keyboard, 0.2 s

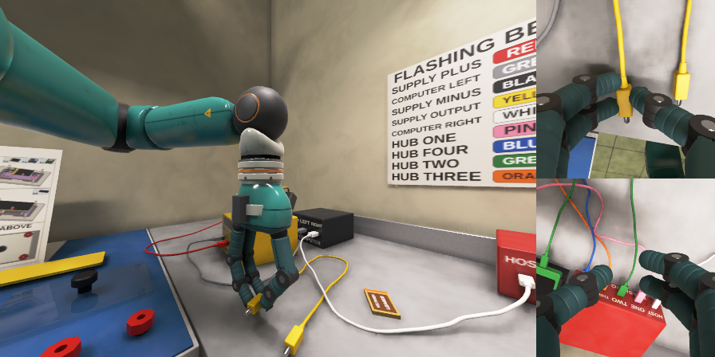R 361 -24 78, 0 100 0, -92 0 40, 21, tips 0 -19 146, 12 19 147, -12 19 147. L -10 153 237, 0 100 0, 75 0 -66, 5, tips 0 11 145, 12 -11 146, -12 -12 146. Base. Head 36 0. Camera 189, 0 0 100, 100 0 0

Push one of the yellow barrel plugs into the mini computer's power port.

L> a1 r13 w2 q1 x5
